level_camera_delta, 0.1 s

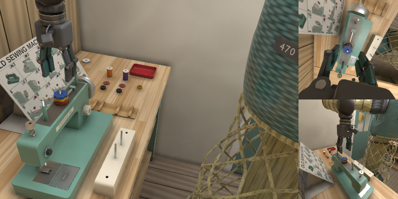R -228 394 667, 0 100 1, 97 1 -22, 58. Base. Camera 694, 5 58 81, 100 -9 0

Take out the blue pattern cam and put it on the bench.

R497519493499500500500 B500500500
